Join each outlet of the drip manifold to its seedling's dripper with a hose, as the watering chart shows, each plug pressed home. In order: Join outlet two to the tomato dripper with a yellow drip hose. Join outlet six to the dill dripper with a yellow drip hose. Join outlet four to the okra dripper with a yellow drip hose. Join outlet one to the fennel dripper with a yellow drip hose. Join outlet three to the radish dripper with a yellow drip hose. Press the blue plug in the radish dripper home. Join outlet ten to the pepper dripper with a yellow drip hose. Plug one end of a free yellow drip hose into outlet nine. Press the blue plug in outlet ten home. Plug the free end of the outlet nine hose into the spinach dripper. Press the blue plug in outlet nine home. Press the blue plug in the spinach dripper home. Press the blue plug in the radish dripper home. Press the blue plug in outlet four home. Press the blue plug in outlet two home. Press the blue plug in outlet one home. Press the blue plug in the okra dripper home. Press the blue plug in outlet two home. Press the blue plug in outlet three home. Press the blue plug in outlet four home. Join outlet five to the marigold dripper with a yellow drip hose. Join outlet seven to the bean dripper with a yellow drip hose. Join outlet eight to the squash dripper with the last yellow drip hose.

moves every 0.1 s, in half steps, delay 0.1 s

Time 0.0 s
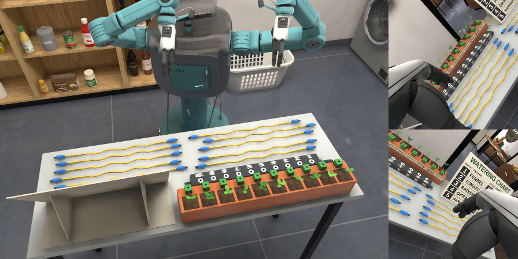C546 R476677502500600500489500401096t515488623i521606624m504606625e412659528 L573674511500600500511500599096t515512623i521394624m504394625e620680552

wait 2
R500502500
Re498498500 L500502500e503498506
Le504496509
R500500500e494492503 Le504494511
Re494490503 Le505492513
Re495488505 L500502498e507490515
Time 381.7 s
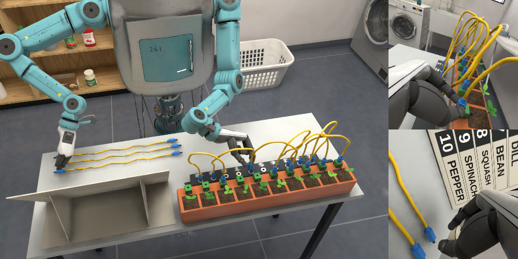C546 R375732429445582486522497402012t515528624i515566625m506544574e341654492 L542712412542555428417492446001t516464624i517442625m507454562e530695496

L524500487t500492498i500508498m500501502
L523500492i500507498m500501504
L519502494t501493498i501506498m500501504
L516500497m499501504
L509500496m499500503
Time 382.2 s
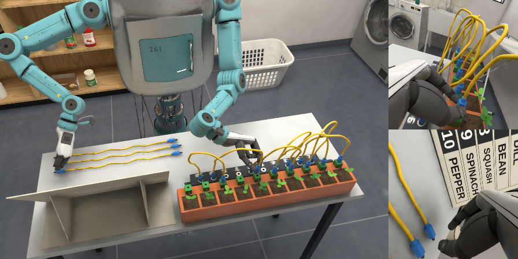C546 R374732429445582486522498402012t515528624i515566625m506544574e341654492 L548712410541555428416492446001t515465624i516441625m506456567e533694495

L506500497
Lm500500502
hold
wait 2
L498504502499500496500
L496508503501500496500
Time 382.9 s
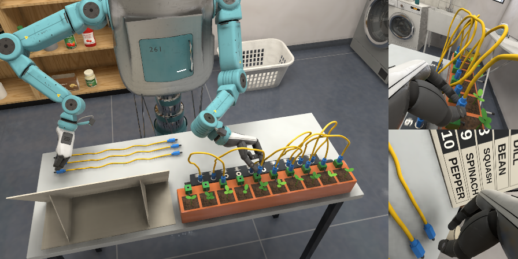C546 R374732429445582486522498402012t515528624i515566625m506544574e341654492 L548712409542555428416492446001t515465624i516441625m506456569e533694495

L496510501
L498508500
L500508500
L500508500
L500508500
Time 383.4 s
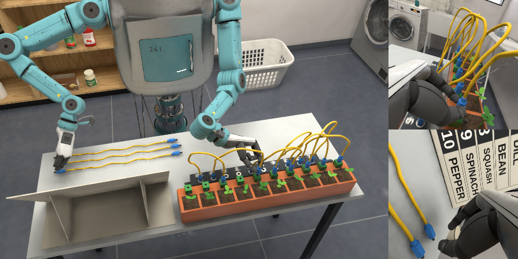C546 R374732429445582486522498402012t515528624i515566625m506544574e341654492 L548715410543555428416494446001t515465624i516441625m506456569e532694496

L500508500
L500506500t500496499
Lt500497499i500502499
L500500500t499501502i499498502m500500505
Lt499500502
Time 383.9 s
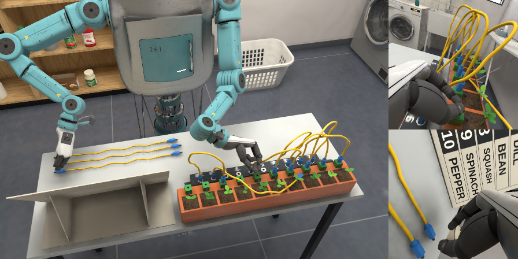C546 R374732429445582486522498402012t515528624i515566625m506544574e341654492 L547716410543555428416494446000t516459623i517447623m506456569e532694496

Li500500502
Lt500495500i501504500
Lt500494500i501505500
Li501505499
Lt500494499i500506498
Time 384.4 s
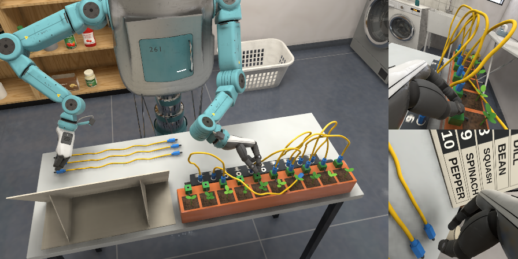C546 R374732429445582486522498402012t515528624i515566625m506544574e341654492 L547716410542555428416494446000t515458626i517446626m506456574e532694496

Lt500494498i500505498
Lt502478492i503521492m500500498
Lt504465483i507534482m500500497
Lt506458477i509541475m500500497
Lt507457477i507539474m500500497
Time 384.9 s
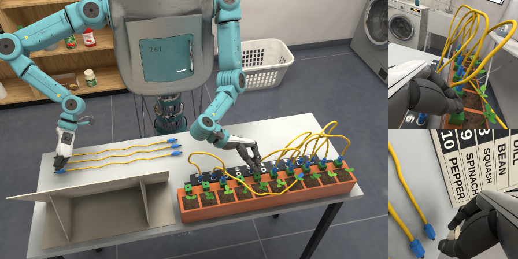C546 R374732429445582486522498402012t515528624i515566625m506544574e341654492 L547716410543555428416494446000t510455625i517451625m506456571e532694496

Lt510458477m500500497
Lt512466480i506525481m500500497
Li505521484m500500497
Lm500500497
Lt512469482m500500497
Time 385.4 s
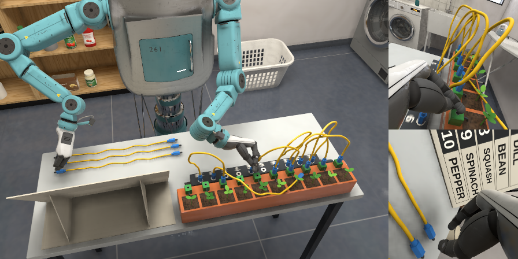C546 R374732429445582486522498402012t515528624i515566625m506544574e341654492 L548716410543555428416494446000t507445620i520465619m506451568e532694496

hold
Lm500501498
hold
hold
Lm500501498
hold
hold
hold
Lt513471483m501502499
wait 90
Li505519485
hold
hold
hold
hold
hold
hold
hold
hold
hold
hold
hold
hold
hold
hold
hold
hold
hold
hold
L492496501504504497500t512472484i504518486m500501499
L482490503505506495500t511486493i502506496m500503501
L475488507509510492500t508510502i497484505
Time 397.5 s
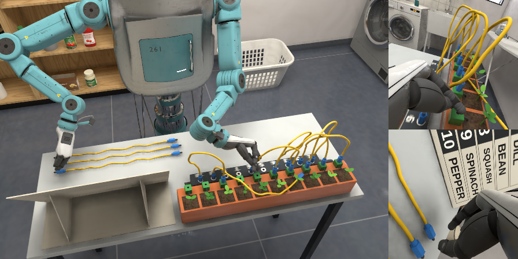C546 R374732429445582486522498402012t515528624i515566625m506544574e341654492 L546715410542556428415496447000t507444620i520467618m506450568e532695496

L471486508511512492500t506522504i496473507m500504503
L469484506512516490500t506521504m500503503
L470482504516518487500t505522504i496476506m500502503
L480486502518520486500t507516503m500502503
L487488498519522484500m500501501
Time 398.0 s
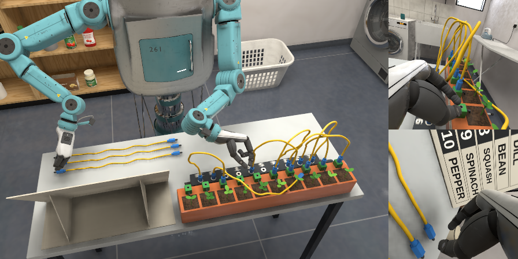C546 R374732429445582486522498402012t515528624i515566625m506544574e341654492 L539711411538560429409510460004t512466624i516439625m506455572e532695497

L493490497521524484500m500501501
L495490495521524484500i500499500m500501501
L497490493519524484500
L498490490519524484500
L498492490521524484500e530490496
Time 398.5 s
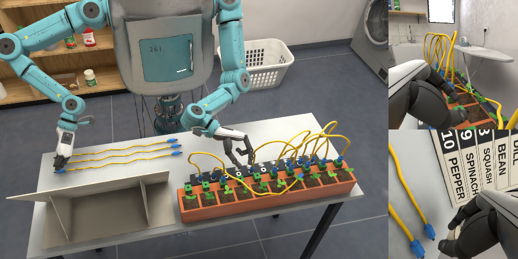C546 R374732429445582486522498402012t515528624i515566625m506544574e341654492 L537708410533567434406530484009t515470624i515436625m506456575e538695497

L500492490521524484500
L500492488519526484500
L499492486519526484500
L501494486521524484500
L501494486521524484500
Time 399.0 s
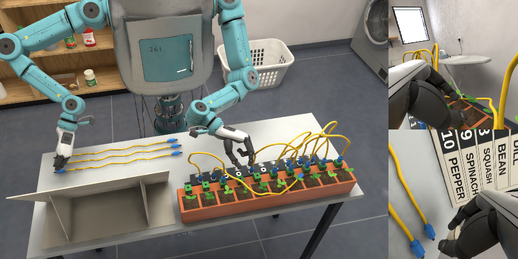C546 R374732429445582486522498402012t515528624i515566625m506544574e341654492 L536707407529576441412546515009t515470624i515436625m506457575e545692496

L501494484521524484500
L501496484519524484500
L503494483519524484500
L501494486521524484500
L503498485521524484500
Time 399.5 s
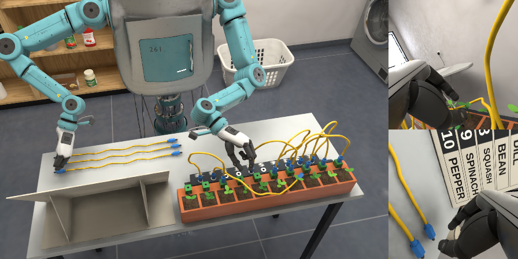C546 R374732429445582486522498402012t515528624i515566625m506544574e341654492 L537705403530582450427553543009t515470624i515436625m506457575e551688494

L503498483519526484500e525478491
L503500483521526484500
L503500483521524484500
L505504481519524484500
L506506478519524484500
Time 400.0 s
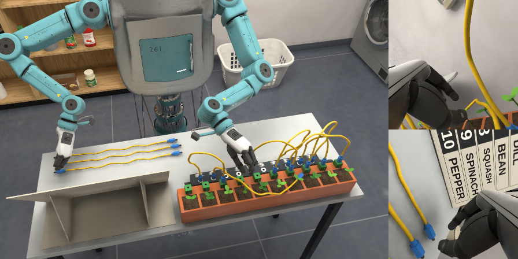C546 R374732429445582486522498402012t515528624i515566625m506544574e341654492 L538706399533585459448552568009t515470624i515436625m506457575e556683492

L508508476521524484500
L510508476521524484500
L510508476519524484500
L510510478518522486500
L508510478516518489500
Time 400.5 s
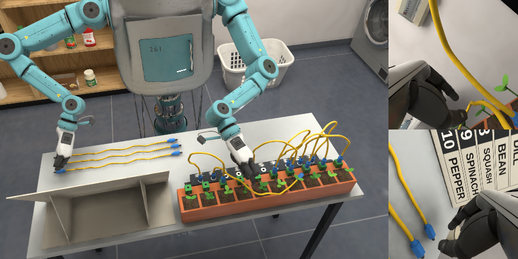C546 R374732429445582486522498402012t515528624i515566625m506544574e341654492 L540708392538587468473544586009t515470624i515436625m506457575e558677489

L507510480514516489500
L503508485510514490500
L504506489509512492500
L504504491507510495500
L503504493506506497500
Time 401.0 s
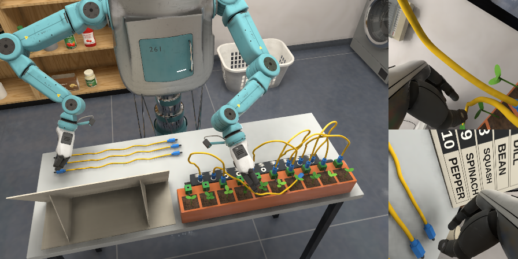C546 R374732429445582486522498402012t515528624i515566625m506544574e341654492 L542710389542586472486537592009t515470624i515436625m506457575e558674487

L502504498
hold
hold
hold
L504506497
L507512497
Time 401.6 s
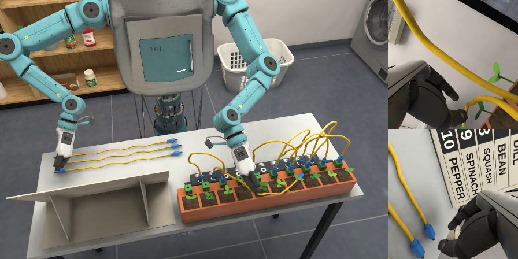C546 R374732429445582486522498402012t515528624i515566625m506544574e341654492 L542711388542587472488535593009t515470624i515436625m506457575e558674487

L509516496
L509516496
L507516497
L506514497e502498500
L504510497
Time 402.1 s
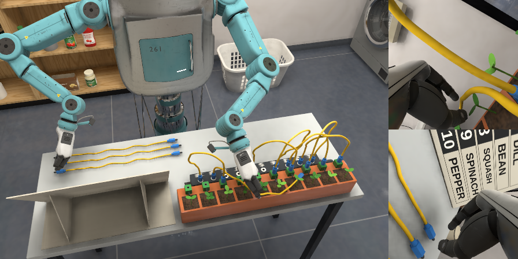C546 R374732429445582486522498402012t515528624i515566625m506544574e341654492 L544715387542587472488535593009t515470624i515436625m506457575e558675487

L506508499
hold
hold
hold
Lt500496500i500504500
hold
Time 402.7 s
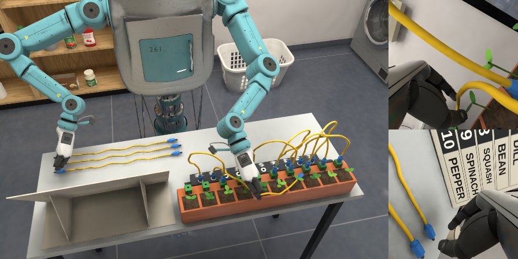C546 R374732429445582486522498402012t515528624i515566625m506544574e341654492 L545716387542587472488535593009t515470624i515436625m506457575e558675487

Li500505500
Lt501497500i501505500
Lt500497500i500505500
Li500505500
Lt500497500i501505500
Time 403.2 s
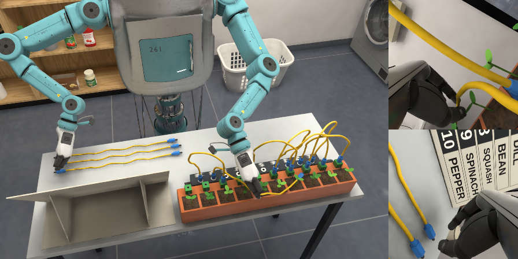C546 R374732429445582486522498402012t515528624i515566625m506544574e341654492 L545716387542587472488535593000t515464624i516444626m506457575e558675487

Lt500497501i501505500
Lt500496500i501506499
Lt500495500i501506499
Lt500493499i501507498
Lt500491497i501509497m500500499
Lt502476490i504525489m500500497
Lt505463481i508538479
